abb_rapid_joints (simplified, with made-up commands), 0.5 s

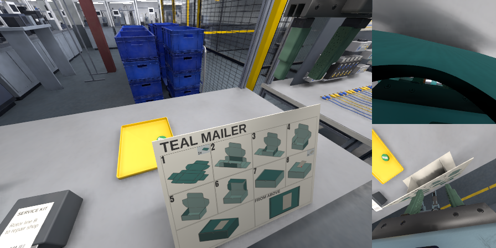R joints 158 38 -84 92 -59 115 -117, 451 -203 359, 0 0 -100, 1 -100 0, 55. L joints 118 113 -84 93 92 -92 9, 251 704 70, 0 0 -100, 49 -87 0, 35. Torso joints 326. Base. Head 0 41. Camera 224 0 434, 75 0 -66, 0 -100 0
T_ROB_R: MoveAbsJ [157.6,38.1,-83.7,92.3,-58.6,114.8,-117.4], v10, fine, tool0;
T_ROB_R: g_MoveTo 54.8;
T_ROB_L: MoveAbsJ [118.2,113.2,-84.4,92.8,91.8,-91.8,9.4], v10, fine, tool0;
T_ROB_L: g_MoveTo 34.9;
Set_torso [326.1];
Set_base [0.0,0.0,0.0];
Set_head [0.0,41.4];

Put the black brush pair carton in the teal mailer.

T_ROB_R: MoveAbsJ [157.6,37.9,-83.8,92.2,-58.6,114.9,-117.3], v10, fine, tool0;
T_ROB_L: MoveAbsJ [118.3,112.9,-93.8,92.8,91.4,-82.3,9.3], v150, fine, tool0;
T_ROB_L: g_MoveTo 24.9;
Set_base [0.0,0.1,0.0];
